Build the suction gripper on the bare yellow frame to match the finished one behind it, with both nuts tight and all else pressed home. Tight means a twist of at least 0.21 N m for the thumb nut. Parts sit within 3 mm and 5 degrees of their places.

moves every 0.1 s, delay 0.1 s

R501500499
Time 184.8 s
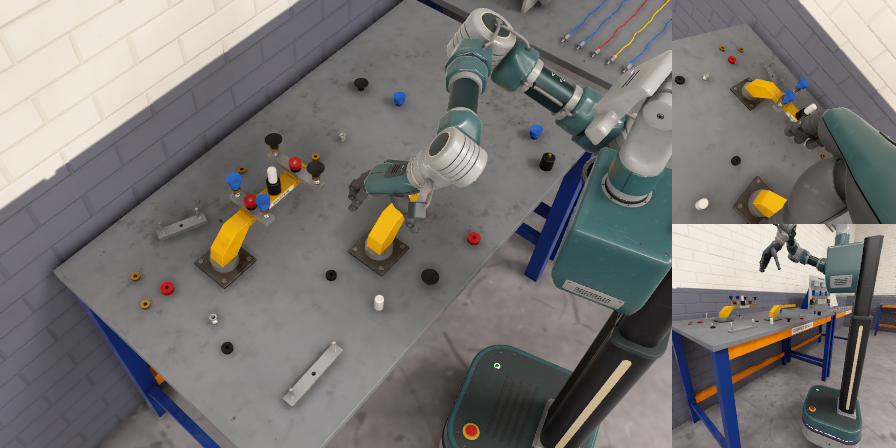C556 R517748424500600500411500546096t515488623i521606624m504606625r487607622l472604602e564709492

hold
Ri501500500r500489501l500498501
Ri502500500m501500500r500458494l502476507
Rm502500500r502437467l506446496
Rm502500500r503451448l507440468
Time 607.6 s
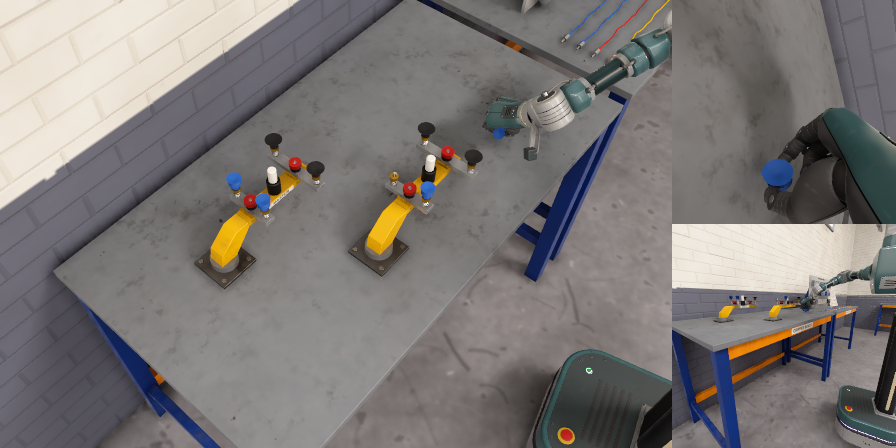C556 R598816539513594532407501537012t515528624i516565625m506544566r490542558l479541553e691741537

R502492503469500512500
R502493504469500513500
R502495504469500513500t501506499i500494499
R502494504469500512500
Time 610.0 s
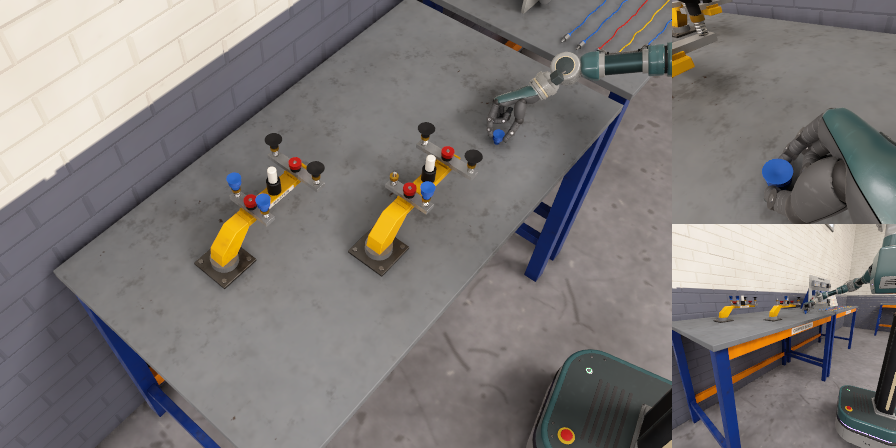C556 R598821539474575440407497537011t515529624i515565626m506544566r490542558l479541553e708760536

hold
R500499499
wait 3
R500500498
hold
R501500499
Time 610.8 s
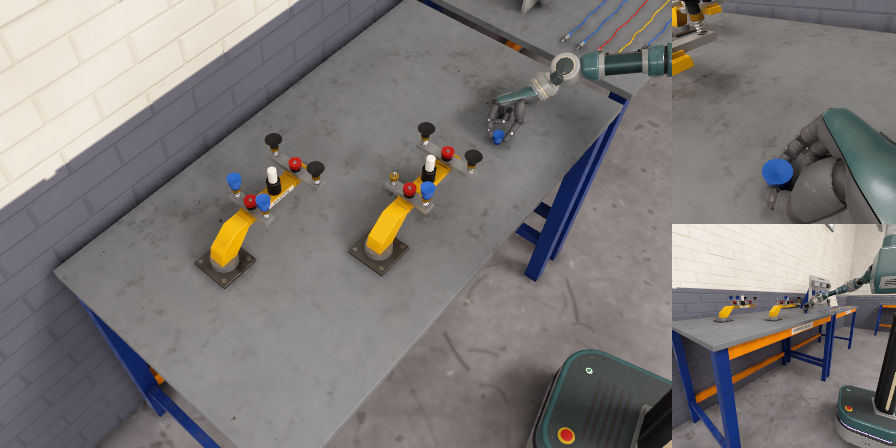C556 R598821539474575440407497537011t516529624i515565626m506544566r490542558l479541553e708760536

R501500499
hold
hold
hold
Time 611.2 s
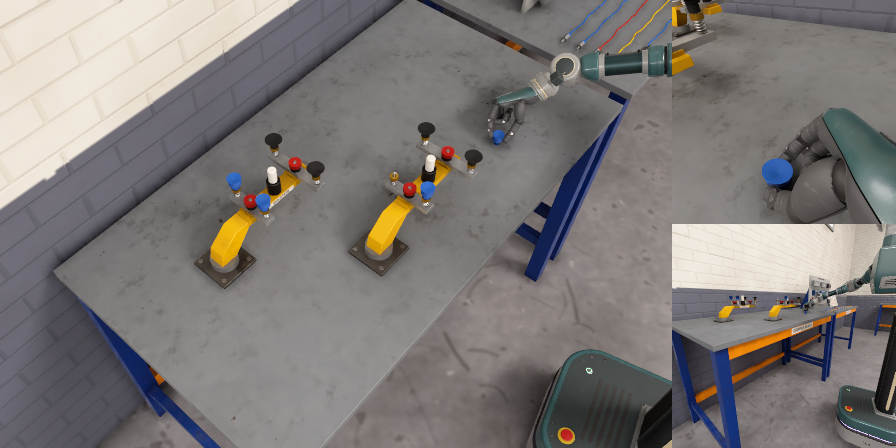C556 R598821539474575440407497537011t516529624i515565625m506544566r490542558l479541553e708761536

Rt500503499i500497499
Rt499500500i500499500
Rt500499500i500501500
Rt500498500i500502500
Rt500498500i500502500
Rt500497500i500503500
Rt500492500i500508500m500500502r500500502l500500502
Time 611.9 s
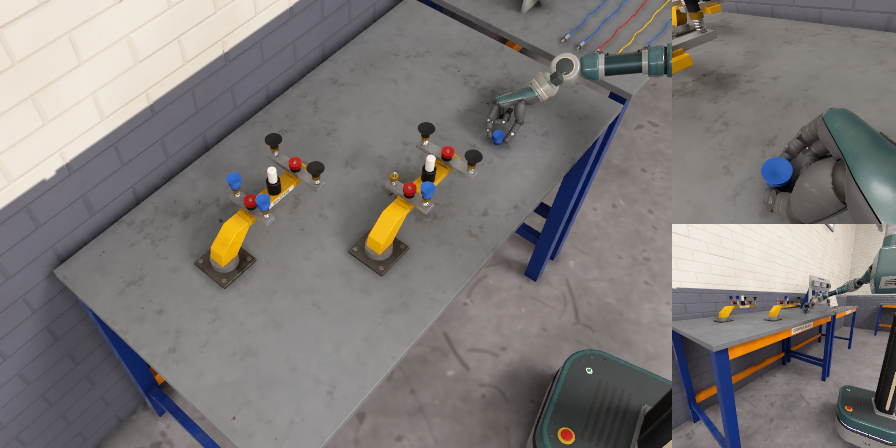C556 R598822539474575440407497537015t516526624i515568626m506544566r490542558l479541553e708761536

Rt500492500i500508500m500501504
Rm500499507l501497503
Rm500499505r500500502l501498503
R500496499m500499504l501499503
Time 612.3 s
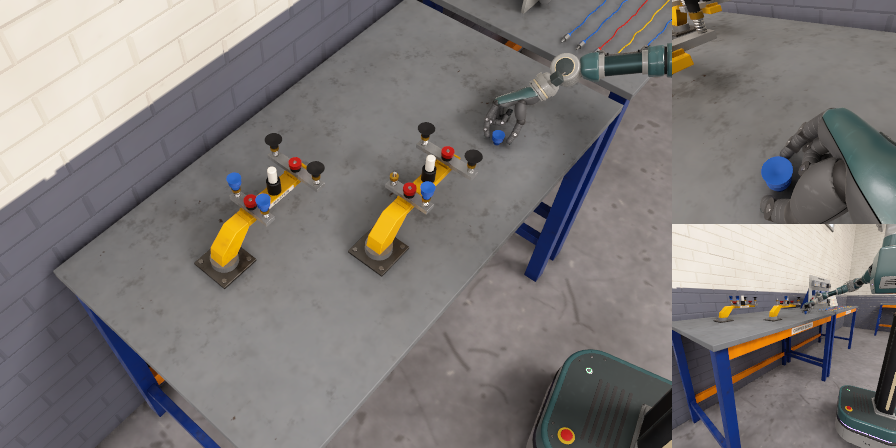C556 R598822539474575440407497537027t515519624i515576626m506544570r490542560l478540555e708761536

R500493499r500500502l500500502
R500490498r500500502l500500502
R501488498r500500502
R501487498
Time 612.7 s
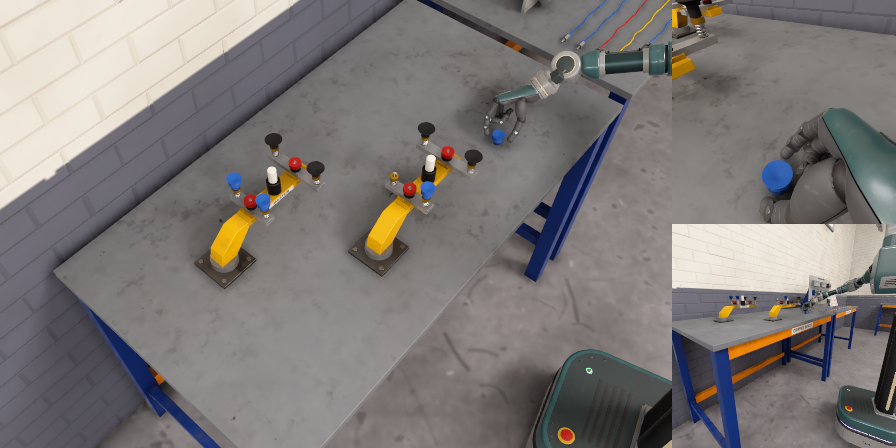C556 R598819539474575440407497537027t515518624i515576626m506543574r490542563l479539558e708760536

R501487499502499499500r500499501l500501501
R499488498509495496500r500499501e496488502
R498488496517490494500e491483503
R498488495522487493500r500499501
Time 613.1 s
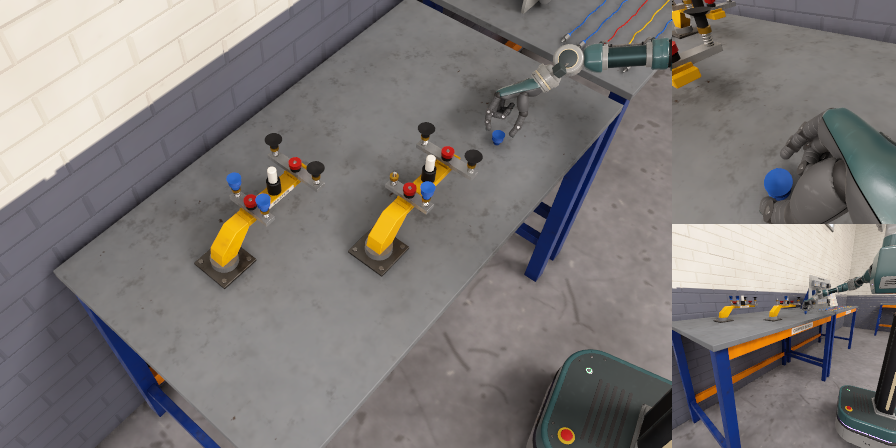C556 R598814539479581445405497532027t515518624i515576626m506543574r490541565l478539559e707754537

R499490495524487493500
R499491495525487494500
R499491495525486496500
R500491495525486497500
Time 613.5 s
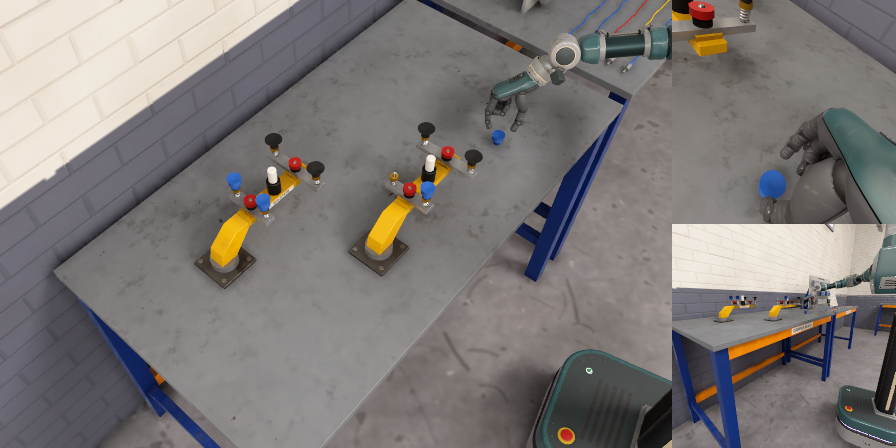C556 R598811539494595470401498515027t515518624i515576626m506543574r490540566l478539560e705750538

R500491495523488498500
R500494496514493499500
R500497497
hold
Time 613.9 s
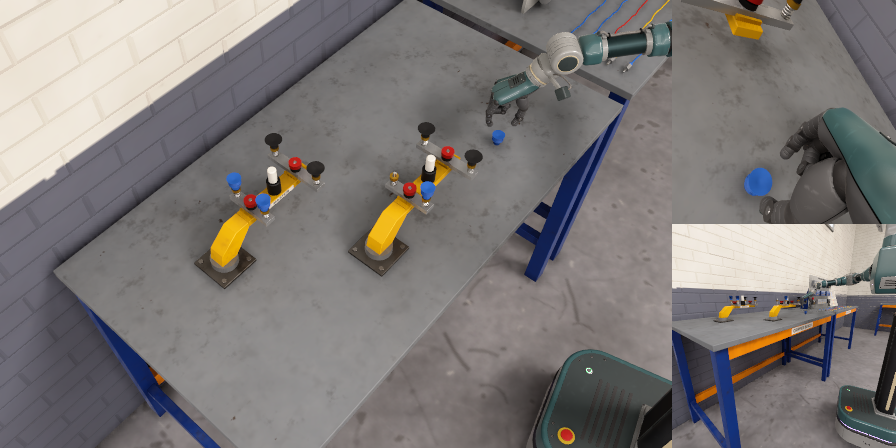C556 R598808538500600500400500498027t515518624i515576626m506543574r490540566l478539560e703747538

R501499499500500500500
hold
Rt499497501i501504501m500500505
Rt499488501i503514501m499505523
Rt500478500i505520500m498529543
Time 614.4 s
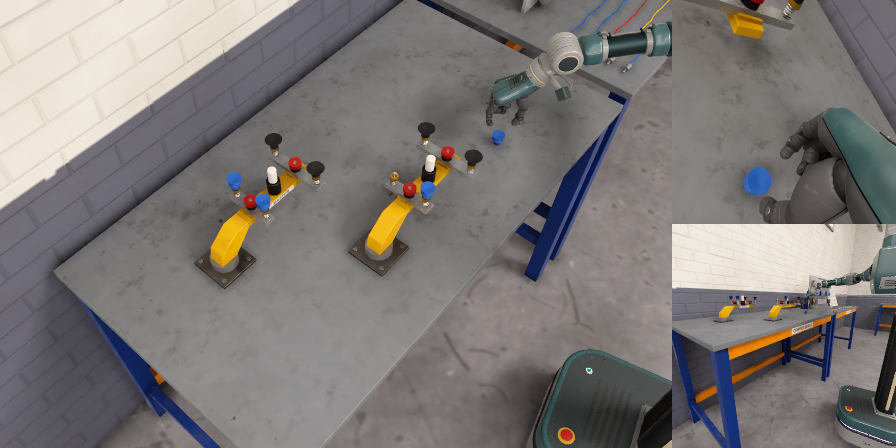C556 R598808539500600500400500498031t515515625i516579626m506543578r490540566l478539560e703747538

Rt500476498i506523498m499554543
Rt500482497i506516497m500554524
Rt500491498m502531505
Rm502514499
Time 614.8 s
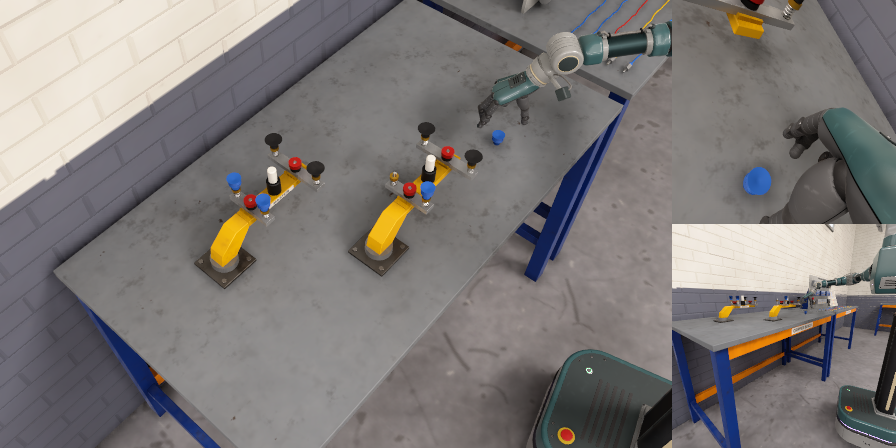C556 R598808539500600500400500498092t515491624i522604625m505592626r490540566l478539560e703747538

Rm501506500
hold
R500501498t500503501i500499500m500495500
R499507497t500508501i500494500m500489500
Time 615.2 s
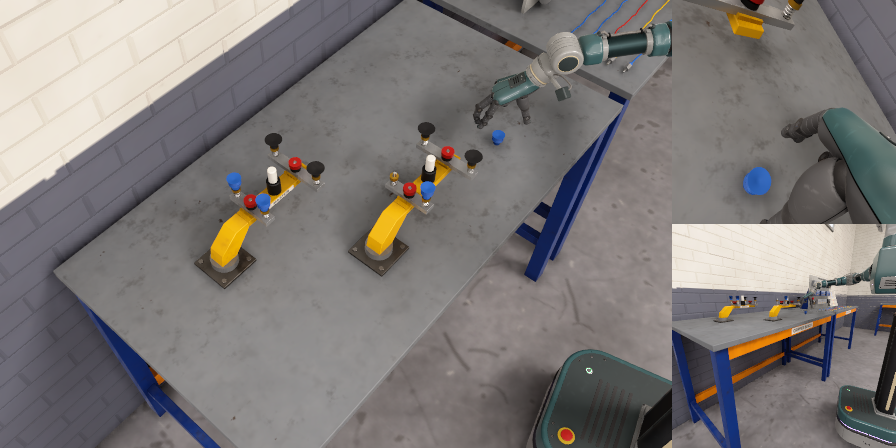C556 R598808539500600500400500498096t515488623i524602626m506606625r490540566l478539560e703747538

R498513497t500511501i500492499m500488500
R498517497t500512500i500493499m500488500
R500518498t500512500i500492499m500488500
R501517499t500513500i500488500m500488500
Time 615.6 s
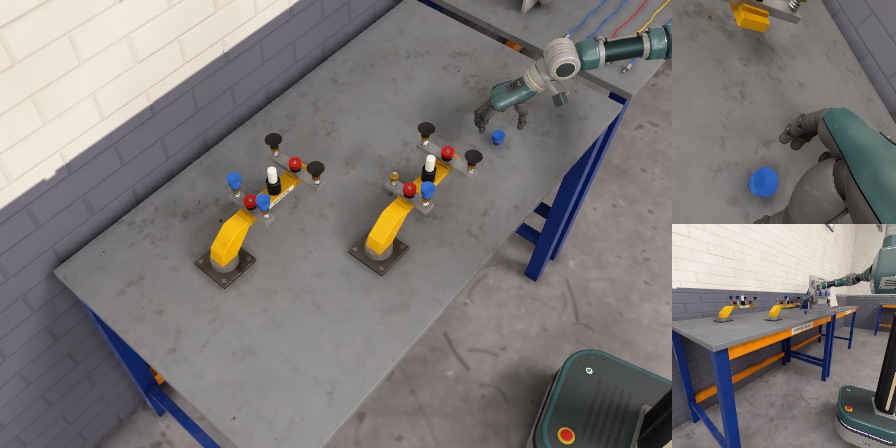C556 R598813538500600500400500498078t515499624i523593625m506593625r490540566l478539560e702748538

R501514499t500514500i500488500m500488500e496501500
R500511498t500501500i500497500m500497500e496499500
R500506498t500504500i500499500m500498500r500500499l501500499e497501500
Rt500501500i500498500m500498500r500500501l501500500e498502500
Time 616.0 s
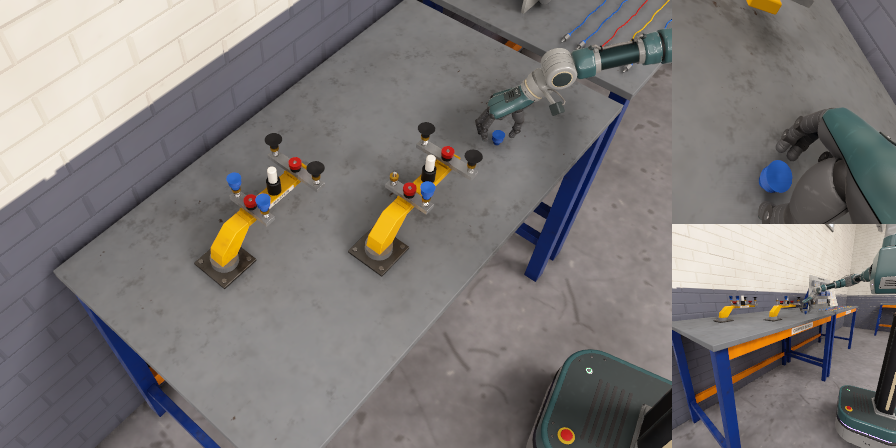C556 R598820538500600500400500498053t515512624i523581625m506580625r490540566l478539560e700749538

Rt500504500i500495500m500495500r500500501
R500499499t500504500i500495500
Ri500499500m500499500r500500499
Rt500501500i500498500m500498500r500500499
